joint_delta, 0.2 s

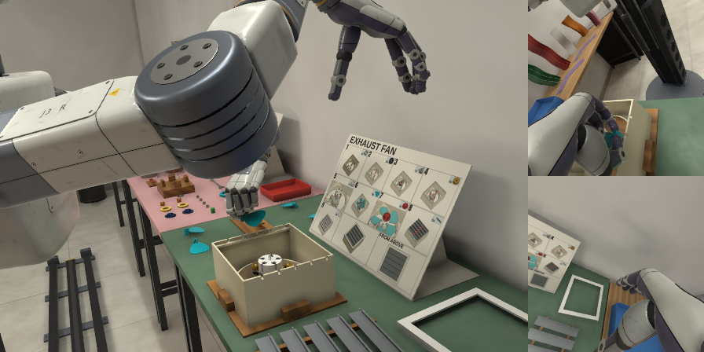R joints 100 29 -66 86 -114 99 -129, 623 -123 1260, 0 0 -100, 100 0 0, 96, tips 15 -12 123, 21 106 124, 4 106 125, -13 107 122, -28 104 102. L joints 65 56 -73 96 117 -86 -93, 444 224 943, -1 -7 -100, 63 78 -6, 0, tips 18 -35 106, 19 -55 108, 6 -45 63, -10 -43 56, -22 -42 51. Torso joints 730. Base. Camera 353 -762 1346, 14 95 -29, 98 -17 -8

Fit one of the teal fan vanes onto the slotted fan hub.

R499501500501500499500500t500500500 L535430483530427518446501t501496499i501505497m500500500r500501500l500500500 B500500500
